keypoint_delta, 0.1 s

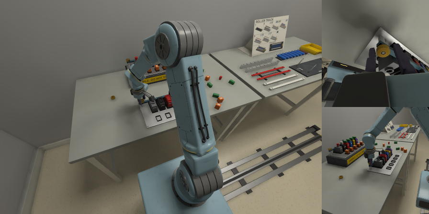R -120 553 502, 1 100 0, 37 0 93, 38. Base. Head -20 50. Camera 616, 0 77 64, 100 0 0

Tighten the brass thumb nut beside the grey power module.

R509500499528500496472500504
